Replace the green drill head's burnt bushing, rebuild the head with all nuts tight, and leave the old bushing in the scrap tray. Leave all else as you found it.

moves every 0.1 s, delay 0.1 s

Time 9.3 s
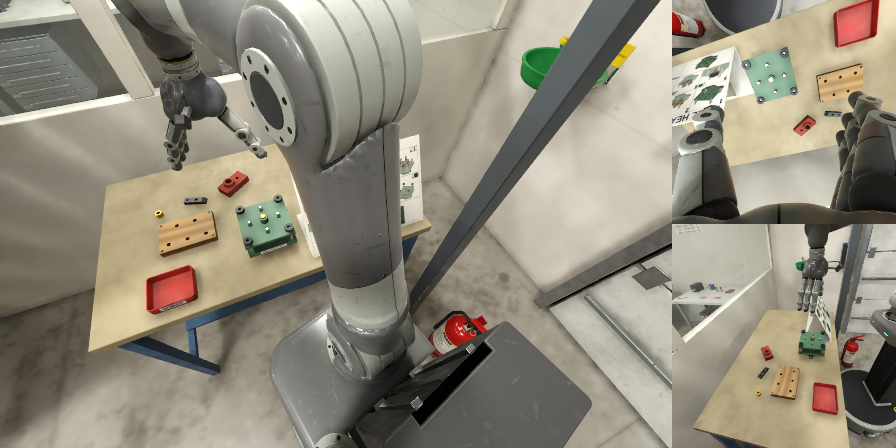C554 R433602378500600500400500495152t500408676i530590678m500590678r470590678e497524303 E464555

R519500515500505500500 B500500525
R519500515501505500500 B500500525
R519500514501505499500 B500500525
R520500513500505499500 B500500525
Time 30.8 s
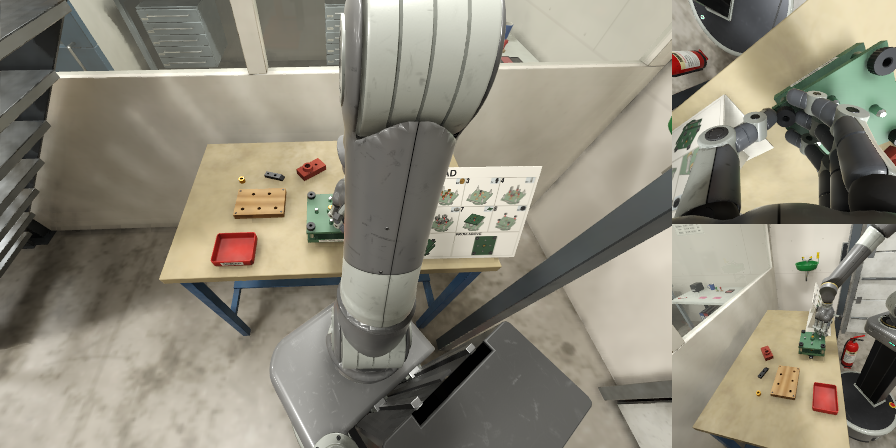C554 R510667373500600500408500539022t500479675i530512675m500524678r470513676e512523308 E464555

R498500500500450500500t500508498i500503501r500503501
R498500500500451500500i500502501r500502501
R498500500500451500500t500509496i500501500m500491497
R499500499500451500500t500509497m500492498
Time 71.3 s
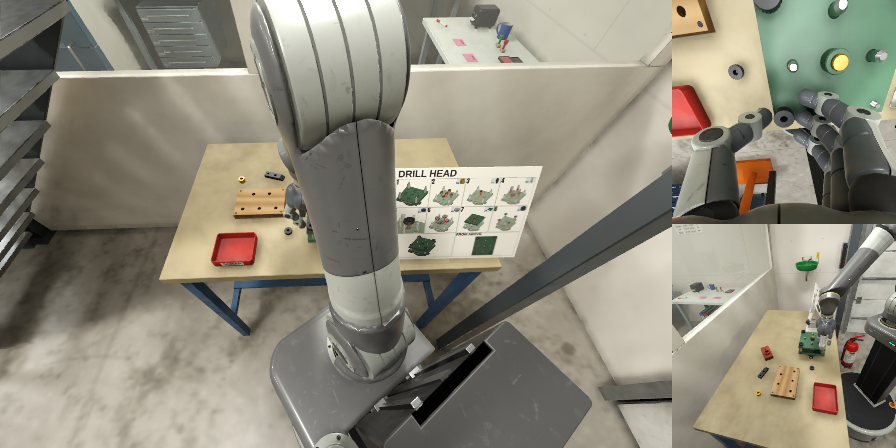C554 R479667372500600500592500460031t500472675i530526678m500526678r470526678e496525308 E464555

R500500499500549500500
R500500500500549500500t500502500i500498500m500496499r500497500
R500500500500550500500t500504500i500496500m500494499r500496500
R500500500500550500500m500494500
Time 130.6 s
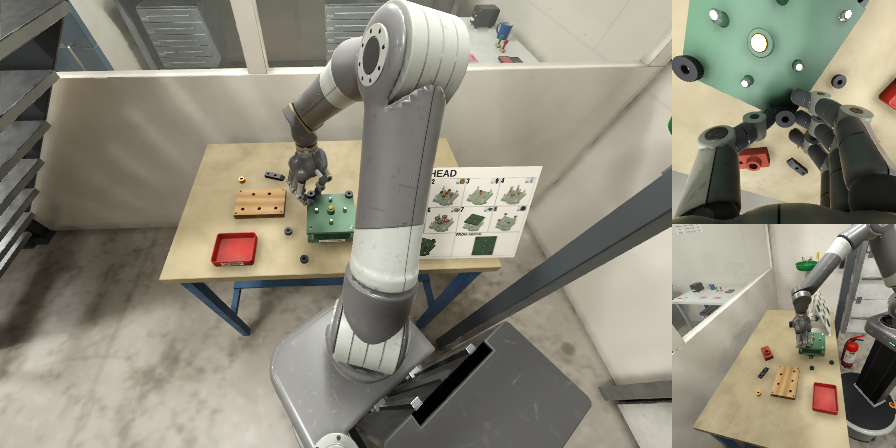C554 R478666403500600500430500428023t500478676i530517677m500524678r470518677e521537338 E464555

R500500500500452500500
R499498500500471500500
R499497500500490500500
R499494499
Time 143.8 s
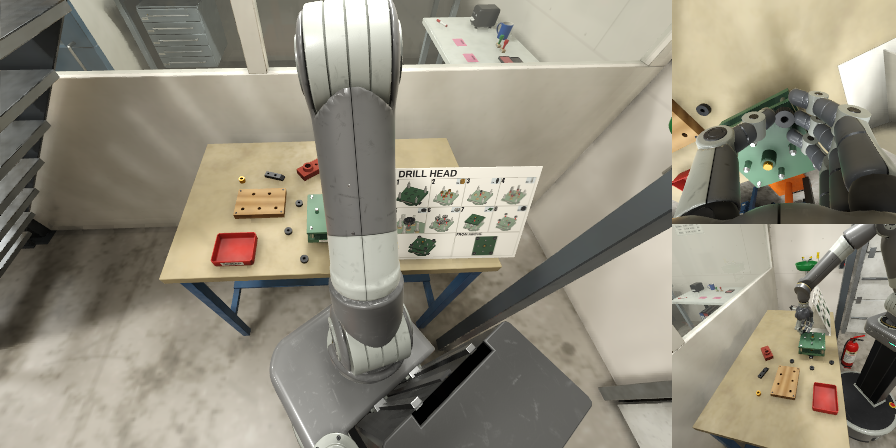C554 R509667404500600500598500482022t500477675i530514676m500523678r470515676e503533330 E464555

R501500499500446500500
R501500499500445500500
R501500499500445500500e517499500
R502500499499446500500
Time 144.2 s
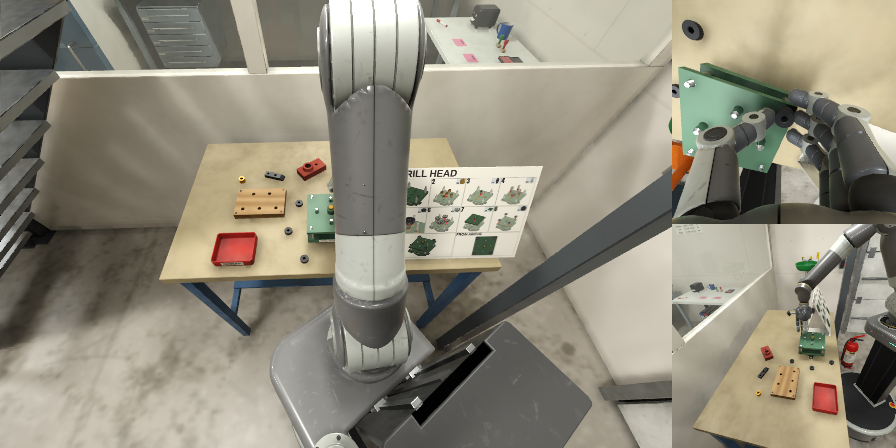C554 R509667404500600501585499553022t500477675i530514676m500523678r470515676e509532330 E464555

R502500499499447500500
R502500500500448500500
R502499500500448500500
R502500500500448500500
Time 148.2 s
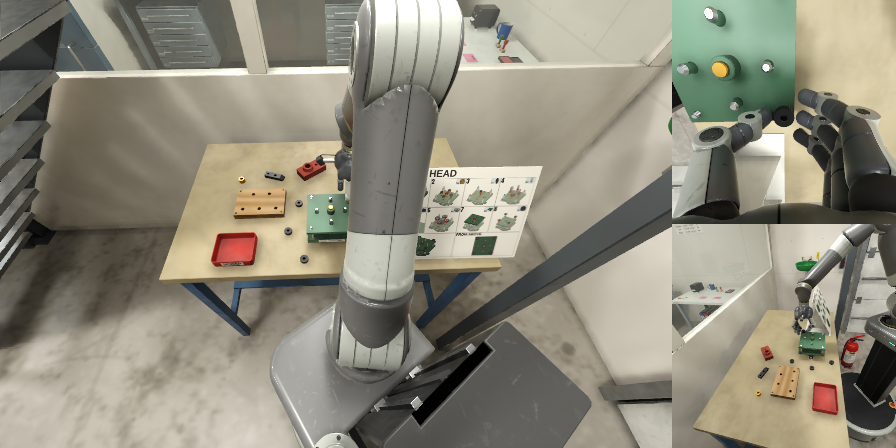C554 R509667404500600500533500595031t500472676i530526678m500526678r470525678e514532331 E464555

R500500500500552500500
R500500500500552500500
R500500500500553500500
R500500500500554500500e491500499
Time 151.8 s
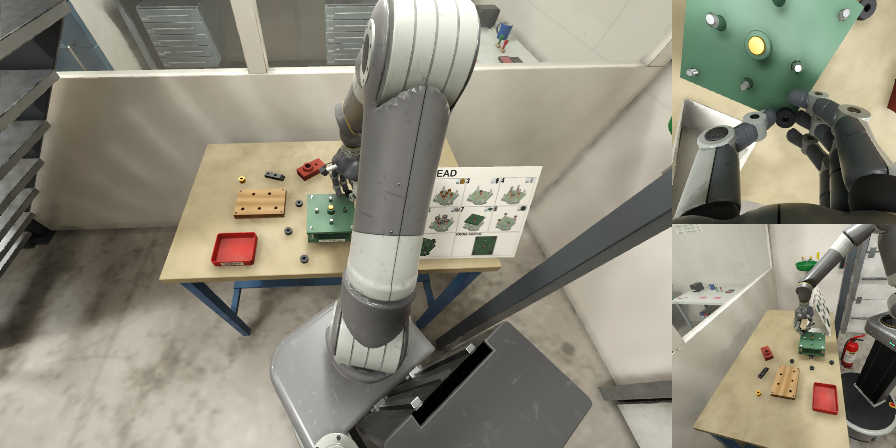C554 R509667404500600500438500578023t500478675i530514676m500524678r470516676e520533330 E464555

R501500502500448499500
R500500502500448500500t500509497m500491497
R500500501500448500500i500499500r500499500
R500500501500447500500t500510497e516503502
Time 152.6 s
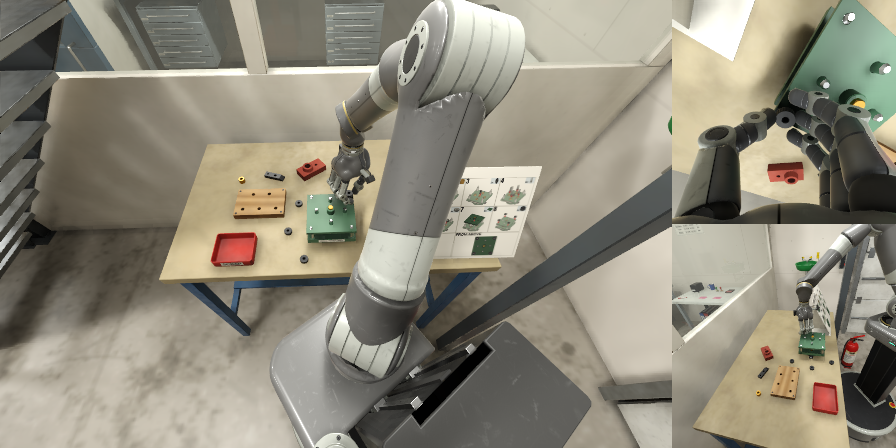C554 R509667404500600500432500427022t500478676i530514676m500524678r470515676e531535331 E464555

R498500500500469500500t500502499m500498499
Rt500499500i500501500m500501500r500501500
R498500499500499500500t500498500i500503500m500502500r500503500
Rt500497500i500504500m500504500r500504500
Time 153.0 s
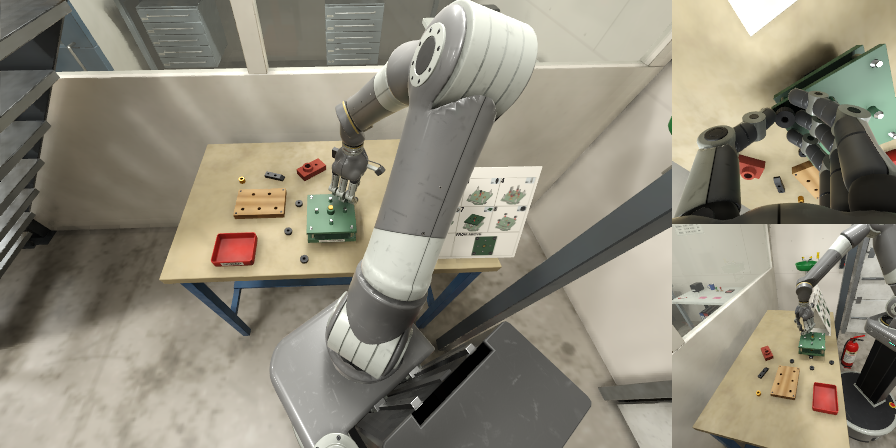C554 R509667404500600500446500416026t500476676i530515676m500525678r470517676e533536331 E464555

Rt500497499i500505500m500505499r500505500
Rm500502499
Rt500498499m500498500
R500500500500504500500t500499500
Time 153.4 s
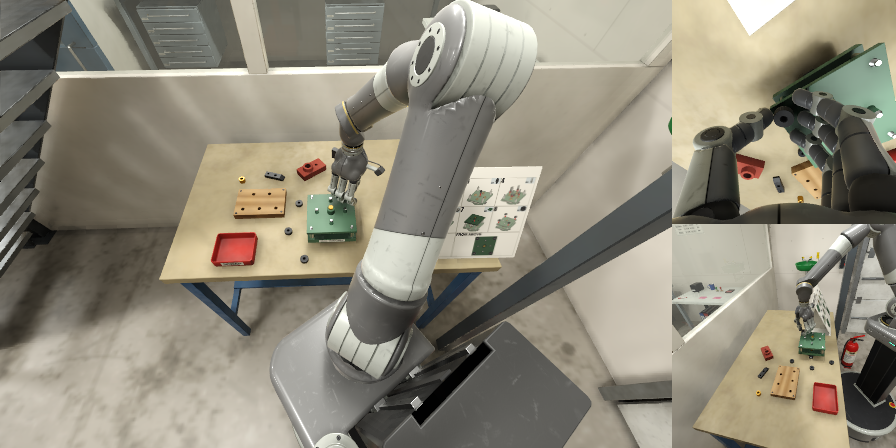C554 R509667404500600500446500416032t500473675i530519676m500528678r470521676e533535331 E464555

R500500500500523500500i500504501r500503501
R500500500500544500500i500505501m500499500r500504501
R501500500500553500500i500505501r500504501
R501499500500554500500t500499501i500504501r500503501
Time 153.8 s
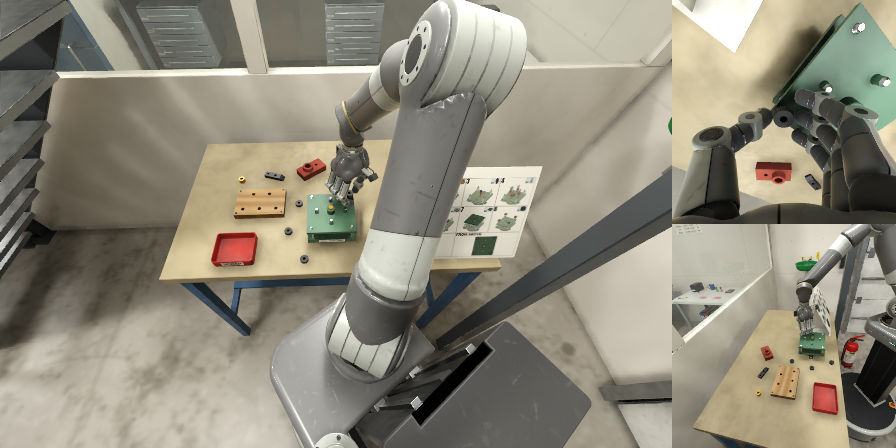C554 R509667404500600500406500467030t500472675i530524677m500526678r470524677e529534331 E464555

R500500500500553500500e489498499
R500500500500552500500
R500500500500552500500
R500499500500551500500r500501500
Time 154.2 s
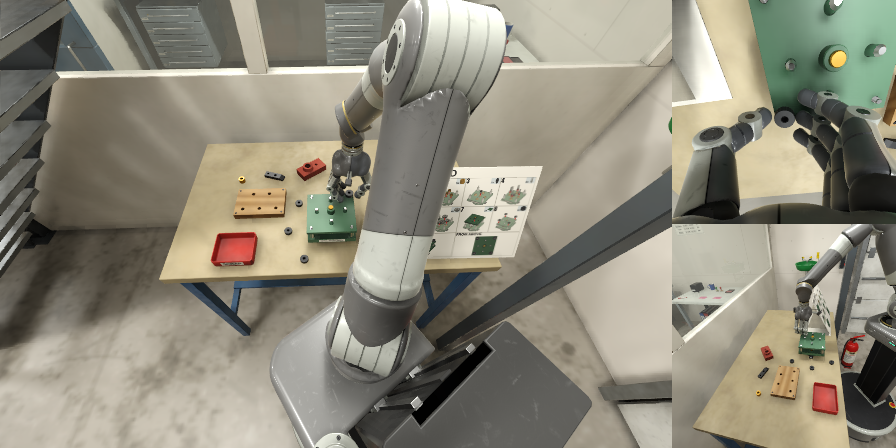C554 R509667404500600500407500536031t500471676i530525678m500526678r470525678e523533331 E464555

R500500500500551500500
R500500500500552500500
R500500500500552500500
R500499500500551500500
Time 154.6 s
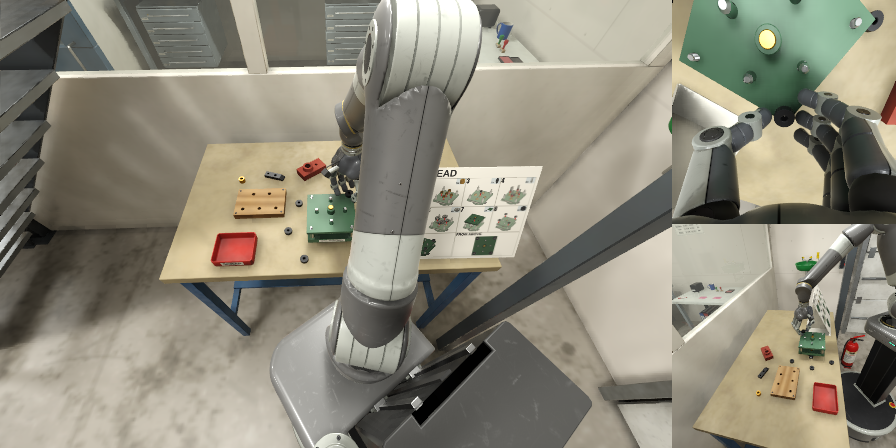C554 R509667404500600500461500592031t500471676i530525678m500526678r470526678e518533330 E464555

R500499499500551500500
R500500499500551500500
R500501500500552500500e492500500
R500500500500552500500
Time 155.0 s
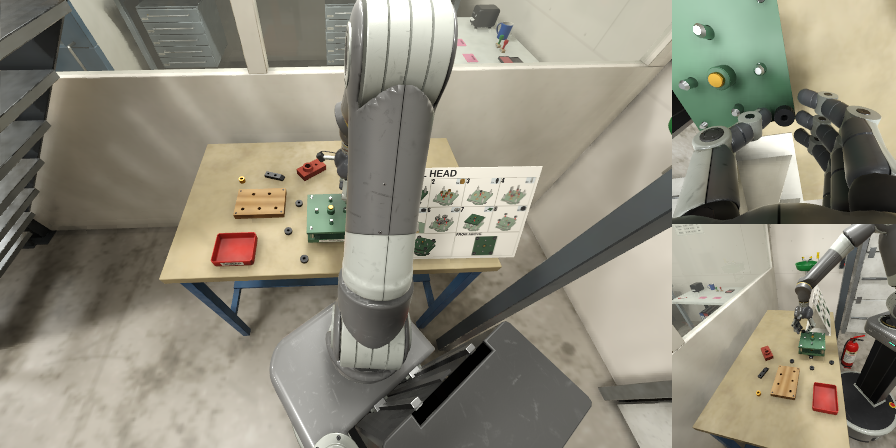C554 R509667404500600500539500592031t500471676i530525678m500526678r470526678e513532330 E464555

R500500500500551500500
R499500500501551500500
R500500500500552500500
R500500500500553500500
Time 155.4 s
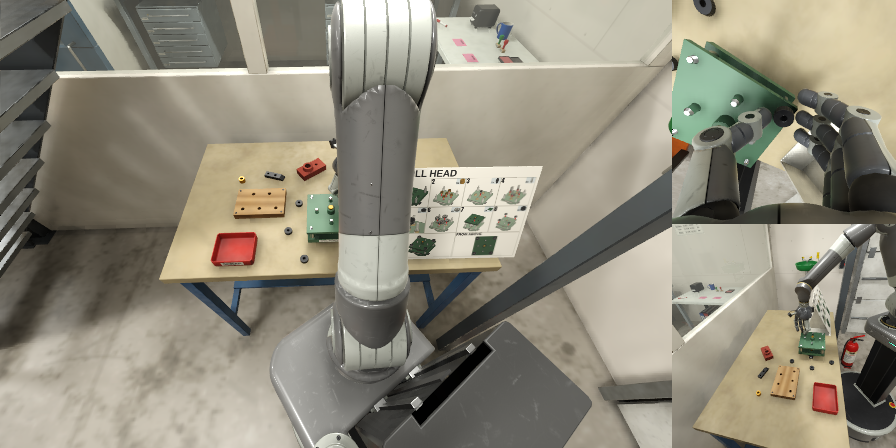C554 R509667404500600500593500537031t500471676i530526678m500526678r470526678e508532330 E464555

R500500500500554500500
R500500499500554500500
R500500500500554500500
R500500500500554500500e489501500
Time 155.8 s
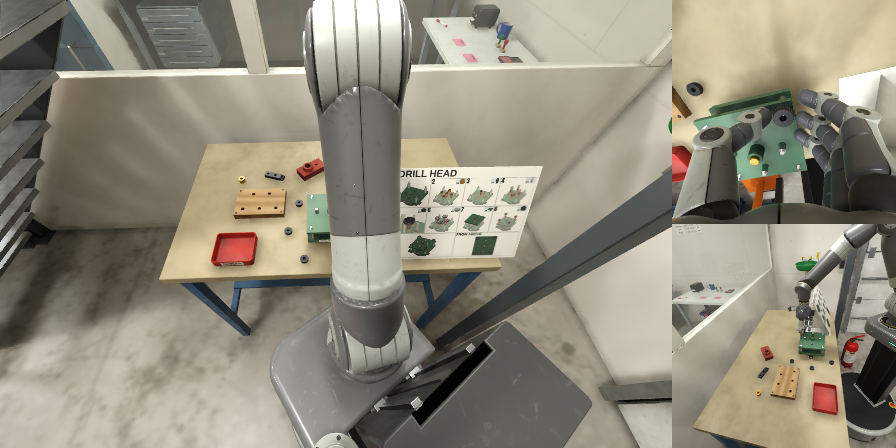C554 R509667404500600500590500456031t500471676i530526678m500526678r470526678e502533330 E464555

R500500500500554499500
R500500500500554499500
R499500500500554500500t500506499i500496500m500495500r500495500
R500500500500554500500
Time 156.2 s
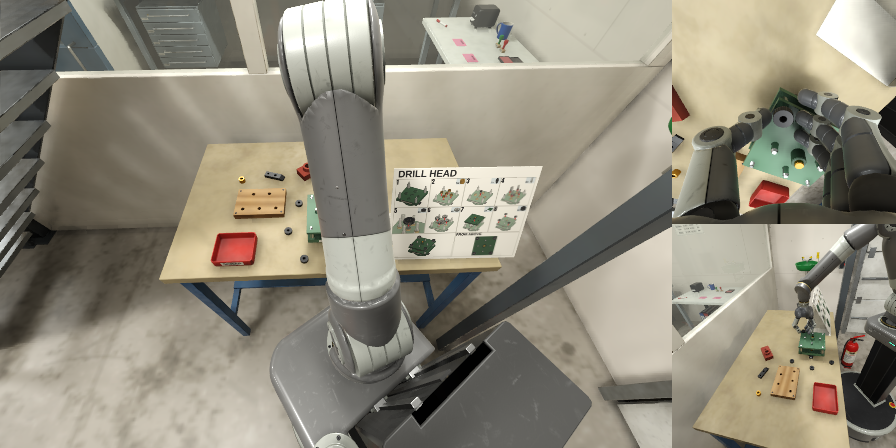C554 R509667404500600500527500404030t500472676i530525678m500525678r470526678e496534330 E464555

R501500500500545500500t500506500i500496500m500495500e489502500
R500500500500524500500t500501500i500501500m500499500r500501500
R500500500500498500500t500505498i500499499m500497498r500499499
R500500500500470499500t500509497i500497499m500495498r500497499
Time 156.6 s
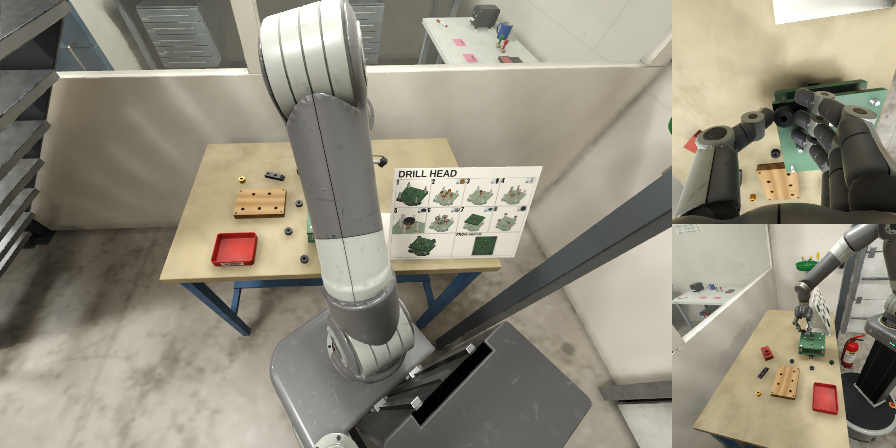C554 R509667404500600500490500400025t500475676i530523678m500523678r470523678e493534330 E464555

R500500500500452499500t500511496i500495499m500494498r500495499
R500499499500446500500t500511496m500493498
R500499499500445500500i500497499m500492498r500497499
R501499499500445500500
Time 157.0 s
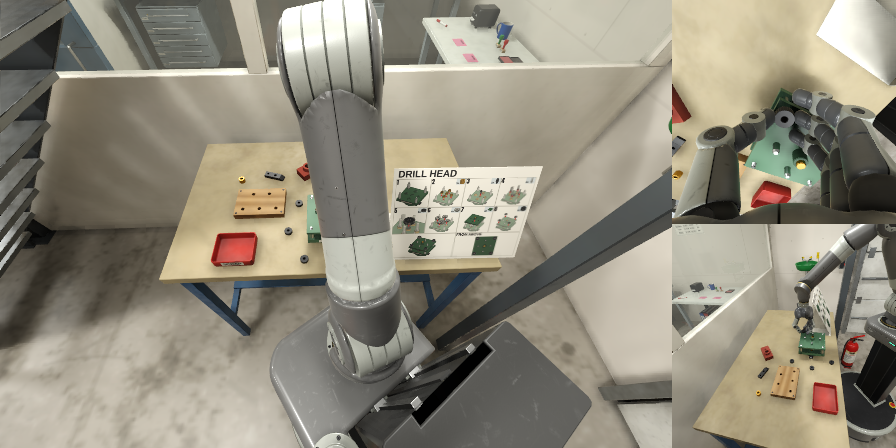C554 R509667404500600500563500422023t500477675i530518677m500523678r470518677e499533330 E464555

R501499499500445500500i500498500m500491498
R501499499500446500500r500499500
R501499499500446500500t500510497e517498499
R501499499500445500500
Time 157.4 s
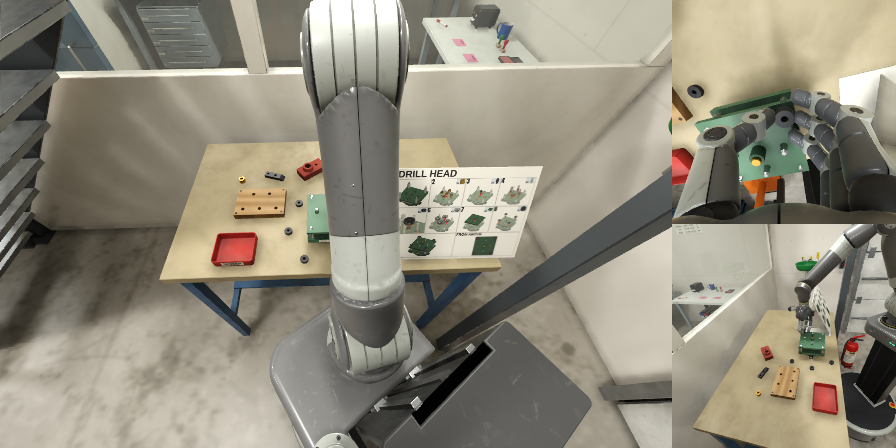C554 R509667404501600500600499495023t500477675i530516677m500523678r470517676e505532330 E464555

R502499499500446500500r500499500
R502500499499447500500
R502500500499448500500
R502499500500448500500m500490497
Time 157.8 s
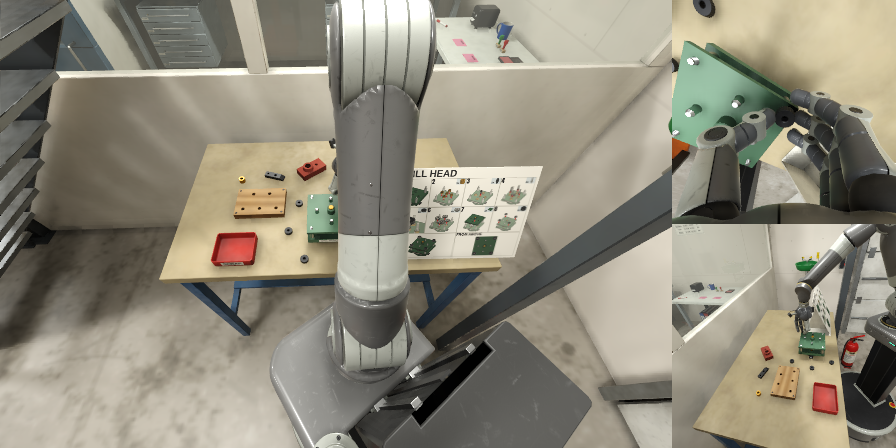C554 R509667404501600500565500576023t500477675i530516677m500523678r470516676e510532330 E464555

R502499500500448501500
R501500500500448500500
R501500501500448500500
R501499501500448500500
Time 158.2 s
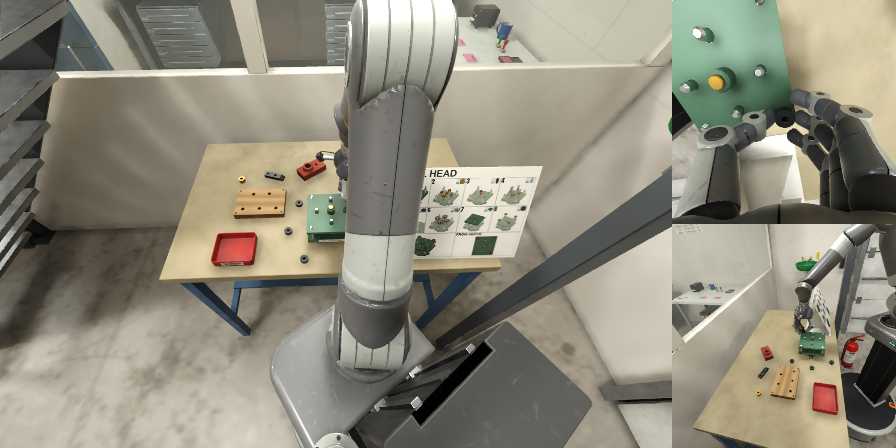C554 R509667404500600500500500600023t500477675i530516677m500523678r470516676e515532330 E464555

R501499501500449500500e515502501
R501500501500448500500
R501500501500448500500
R500499501499449500500
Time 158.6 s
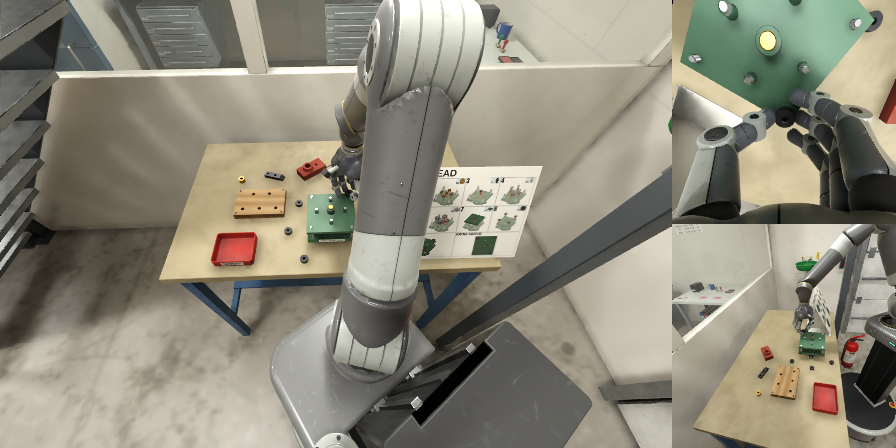C554 R509667404500600501429499570023t500477675i530516677m500523678r470516676e521533330 E464555

R500499501499448500500
R500500501500448500500
R500500500501449500500
R499500500500449500500
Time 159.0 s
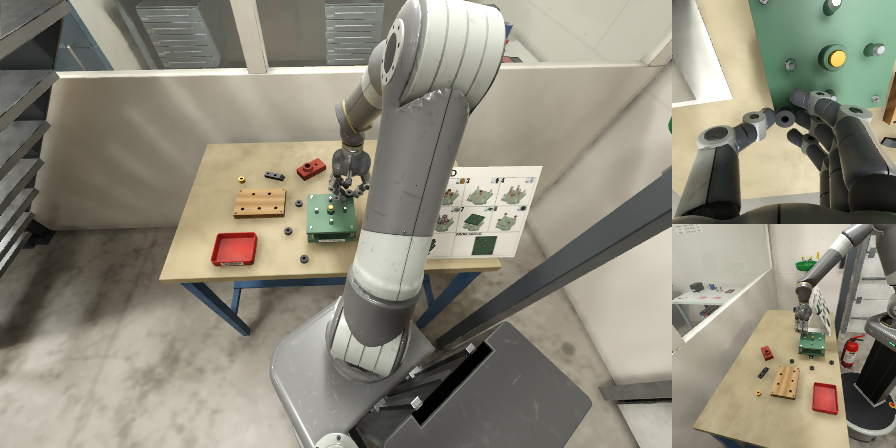C554 R509667404500600500401500488023t500477675i530516677m500523678r470516676e526533330 E464555

R499500500500448499500
R499500500500447499500e516504501
R499499499500447500500
R500500499500459500500t500505499m500495499
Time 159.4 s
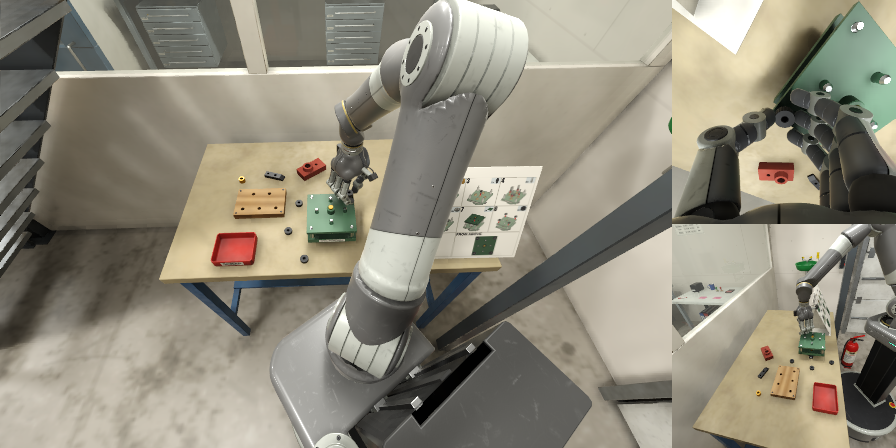C554 R509666404500600500432500426023t500477676i530516677m500523678r470516676e533535331 E464555

R499500499500480500500t500501500m500500501
Rt500498500i500502500m500502500r500502500
R500500499t500498499i500503500m500503499r500503500
Rt500497499i500505500m500504499r500505500
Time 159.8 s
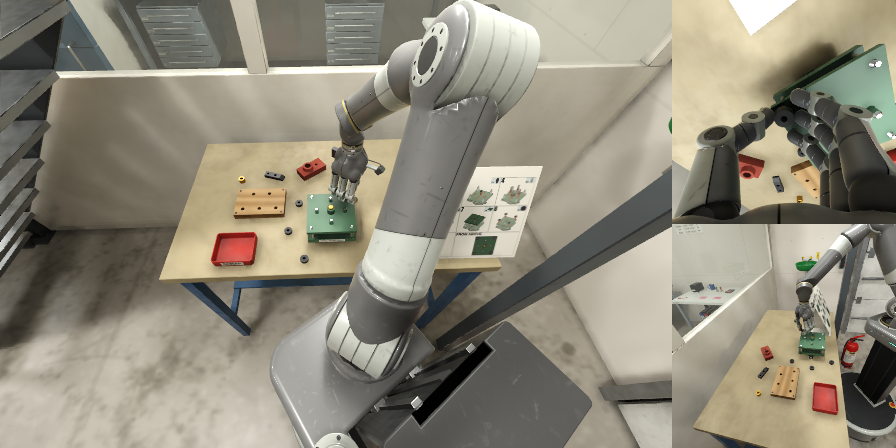C554 R509666404500600500447500415027t500475676i530517677m500525679r470517676e534535331 E464555

Rm500503500
Rt500498500m500501500
R500500500500513500500
R500500500500535500500i500503501r500503501
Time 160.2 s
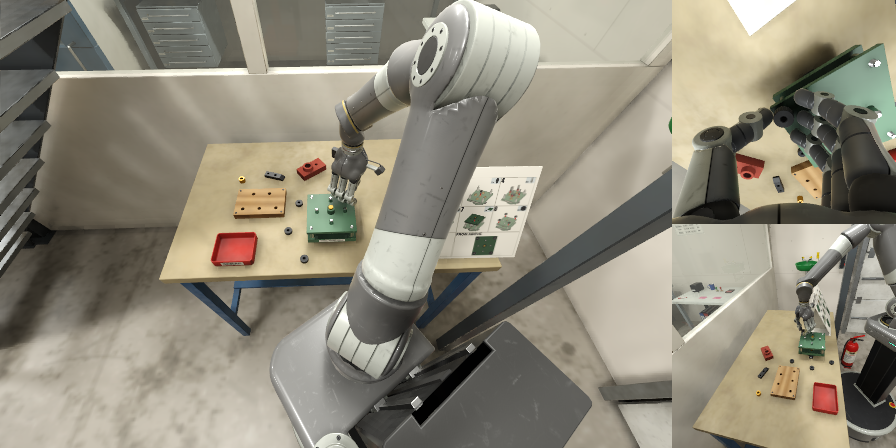C554 R509666404500600500440500420031t500473675i530521677m500527678r470521676e533535331 E464555

R500500500500549500500i500504501m500499500r500504501
R500499500500554500500i500504501
R500499500500554500500r500503501
R500500500500553500500
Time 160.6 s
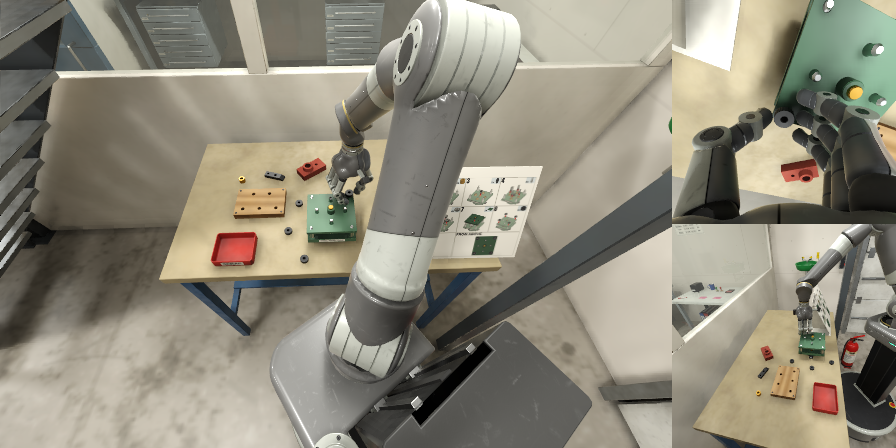C554 R509666404500600500400500497031t500473676i530525678m500526678r470525677e527534330 E464555

R500500500500552500500
R500500500500551500500
R500500500500551500500i500501500
R500500500500552500500
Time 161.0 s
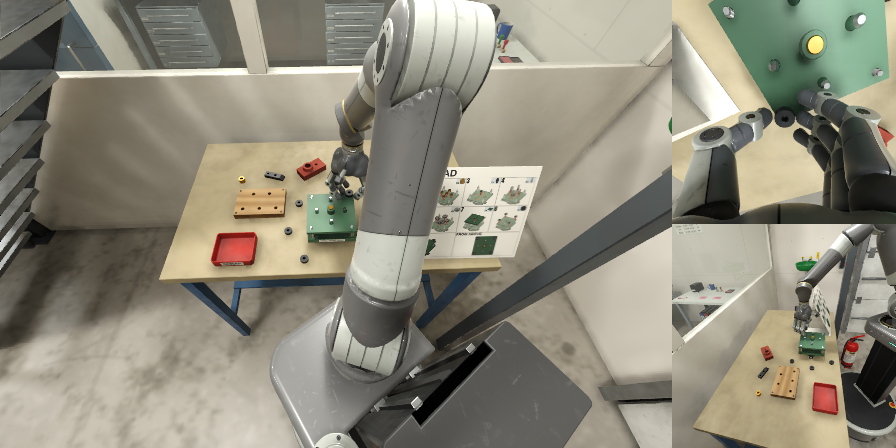C554 R509666404500600500428500569031t500472676i530525678m500526678r470525678e521533330 E464555

R500500500500552500500
R500499500500551500500
R500499500500551500500e492499499
R500500500500552500500
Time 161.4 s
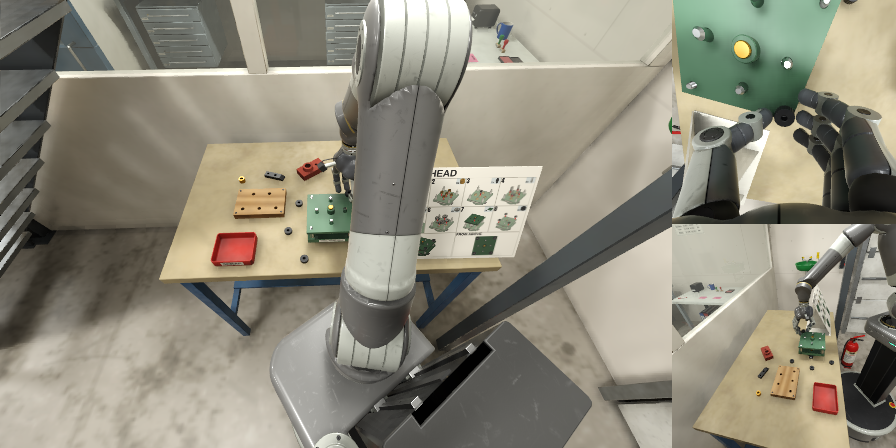C554 R509666404500600500490500599031t500472676i530526678m500526678r470525678e516532330 E464555

R500500500500551500500
R499500500500551500500
R499500499500552500500
R500500499500552500500
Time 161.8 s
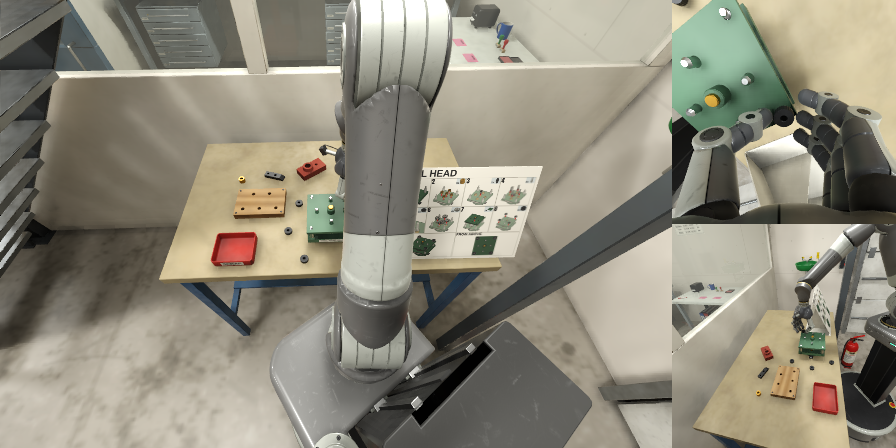C554 R509666404500600500564500577031t500472676i530526678m500526678r470525678e511532330 E464555

R500500500500551500500
R500500500500552500500
R500500500500553499500
R500500500500554499500e490500500
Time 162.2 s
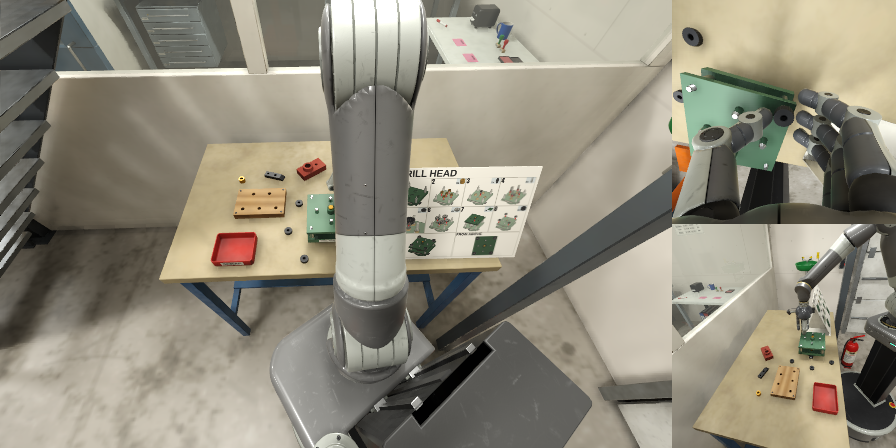C554 R509666404500600500600500497031t500472676i530526678m500526678r470525678e505532330 E464555

R500500500501554500500
R501500500501555500500
R500500500500554500500
R499500500500554500500
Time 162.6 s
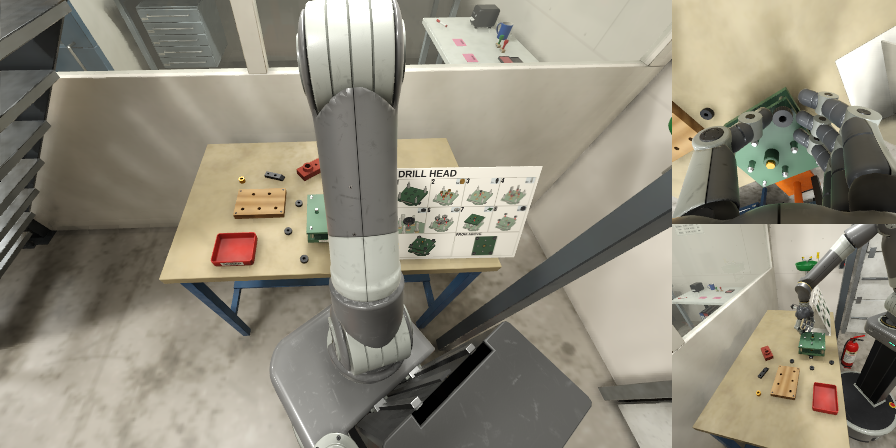C554 R509666404500600500564500423031t500472676i530526678m500526678r470525678e501533330 E464555

R500500500500554500500t500502500i500498500m500497500r500498500
R500500500500554500500t500504500i500496500m500495500r500496500
R500500500500553500500m500495500
R500500500500536500500t500504500i500496500m500495500r500496500e492502500
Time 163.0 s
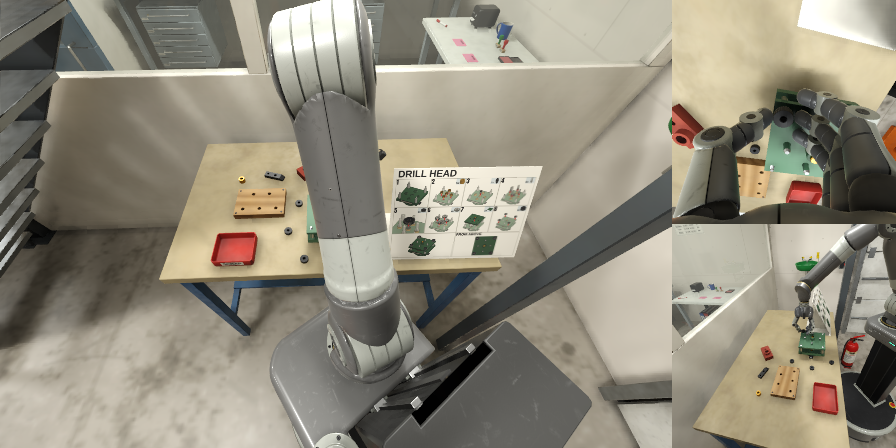C554 R509666404500600500490500400026t500474676i530523678m500523678r470522678e493534330 E464555

R500500500500512500500t500501500i500501500m500499500r500501500
R501500500500483500500t500503499i500500499m500498499r500500499
R500500500500458499500t500506497i500499499m500496498r500499499
R500500500500447499500t500507497m500495498r500497499
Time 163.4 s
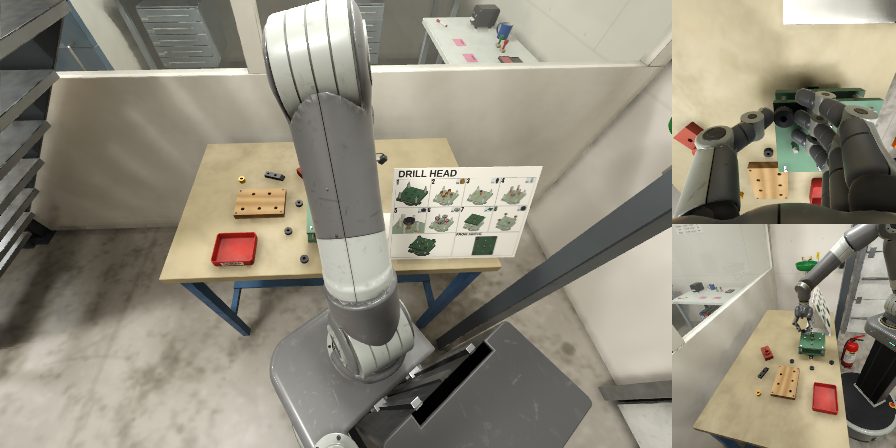C554 R509667404500600500526500404024t500476675i530522677m500523678r470521677e495534330 E464555

R500500499500446500500t500507498i500498500
R500499499500446500500
R500499499500446500500
R500499499499445500500i500499500m500495499
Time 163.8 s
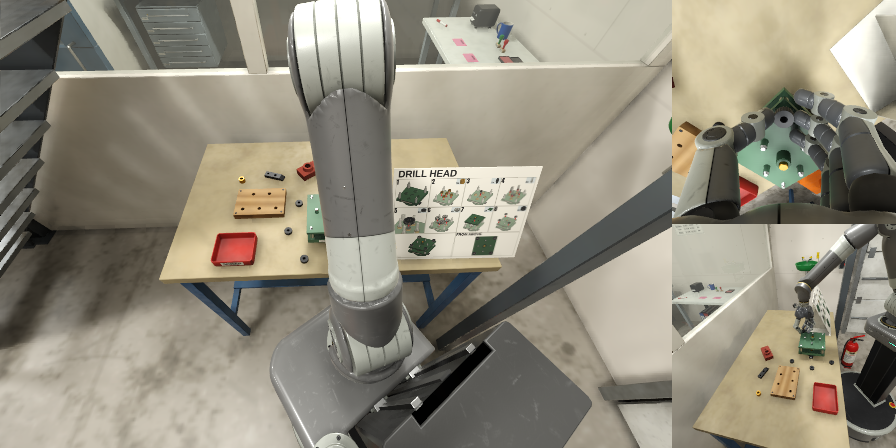C554 R509666404500600500589500455023t500476675i530520677m500523678r470519677e501533330 E464555

R501499499499446500500r500499500
R501500499500446500500i500499500e517498500
R501500499500446500500t500507498m500494498
R501499499500447500500r500499500
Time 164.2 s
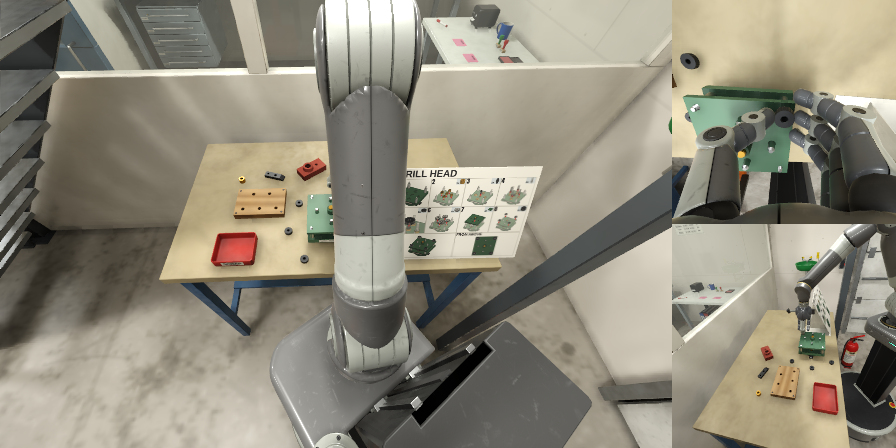C554 R509667404501600500597499526023t500476675i530520677m500523678r470519677e507532330 E464555

R501500499500447500500
R501500499500448500500
R501499500499449500500i500499500m500493498
R502499500499449500500
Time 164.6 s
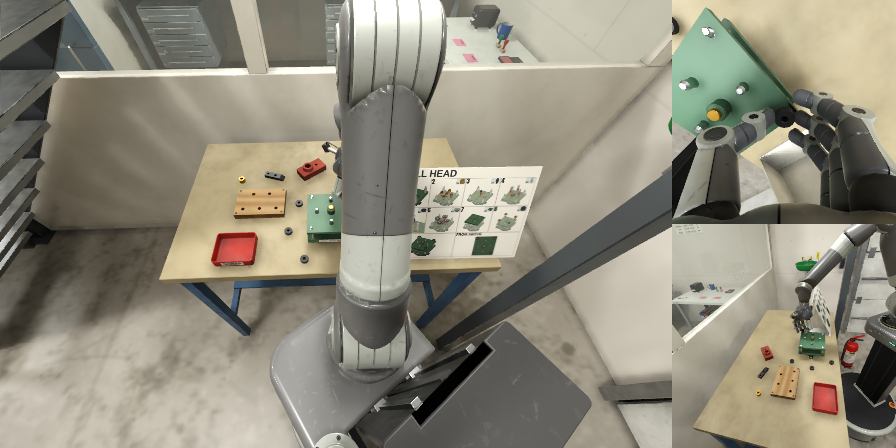C554 R509666404500600500548500588023t500477675i530519677m500523678r470518677e512532330 E464555

R501500500500448500500
R501500500500448500500
R501499500500449500500
R501500501499449500500
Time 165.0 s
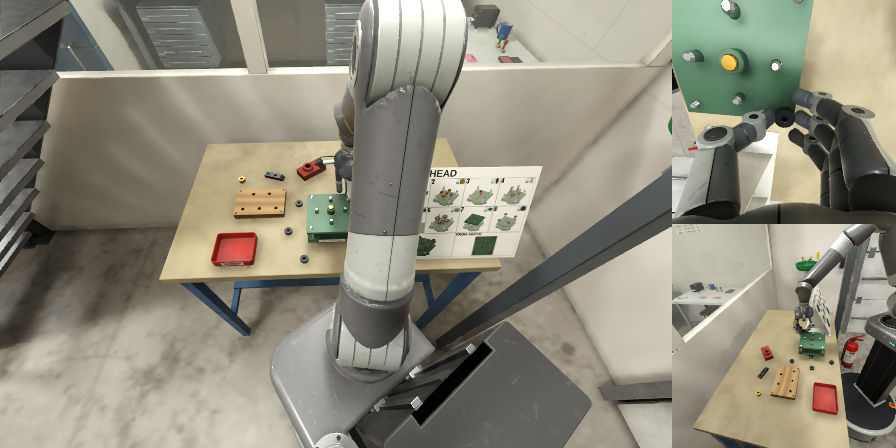C554 R509666404500600501471500596023t500477675i530519677m500523678r470518677e517532330 E464555

R501500501499448500500e515502501
R501499501500448500500
R501499500500449500500
R500500500500448500500
